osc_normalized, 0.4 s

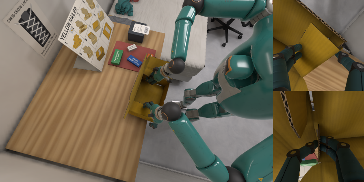R 519 -36 51, 41 -15 -90, 35 94 1, 0, tips 0 -6 144, 12 8 147, -12 6 145. L 522 194 66, 23 -9 -97, -28 95 -15, 81, tips 0 49 146, 12 -48 147, -12 -50 147. Base. Camera 615 307 741, -3 -35 -94, -100 -5 5

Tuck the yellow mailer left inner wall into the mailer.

[0.000, 0.000, 0.000, 0.000, 0.000, 0.000, 1.00, 0.000, 0.000, 0.000, 0.000, -0.006, -0.006, 0.000, 0.006, 0.006, 0.077, -0.036, -0.028, -0.059, 0.037, -0.440, -0.16, 0.000, -0.054, 0.000, 0.000, -0.002, 0.000, 0.000, 0.003, -0.003, 0.000, 0.000, 0.000]
